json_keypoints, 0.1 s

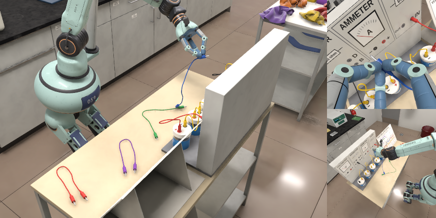R 602 28 343, 77 -35 -54, -64 -30 -71, 5, tips 0 -9 143, 10 3 144, -11 3 145. Base. Camera 1028 -1092 984, -37 70 -61, 88 48 2
{"arm": {"points": [510.0, 70.6, 407.8, 609.7, 32.0, 351.9, 594.0, 24.6, 334.5], "thumb": [0.0, -8.6, 143.0], "index": [10.4, 3.4, 144.4], "middle": [-10.7, 3.4, 144.5]}, "base": [0.0, 0.0, 0.000]}

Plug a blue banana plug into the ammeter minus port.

{"arm": {"points": [529.5, 71.0, 391.1, 625.2, 29.6, 330.8, 611.9, 23.8, 317.1], "thumb": [0.0, -8.5, 142.9], "index": [3.8, 2.1, 141.4], "middle": [-4.0, 2.2, 141.5]}, "base": [-0.1, 0.0, 0.000]}
